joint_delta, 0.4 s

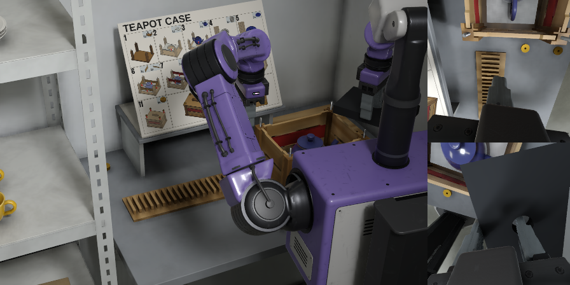R joints 157 22 23 104 -10 -76 12, 482 -205 237, 0 0 -100, 62 -78 0, 52. L joints 136 11 37 82 -11 -81 -30, 551 104 210, 0 0 -100, -100 0 0, 0. Torso joints 730. Base. Camera -891 626 1133, 81 -24 -54, -28 -96 1

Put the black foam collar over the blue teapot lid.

R447491585473480480373493 B500500500
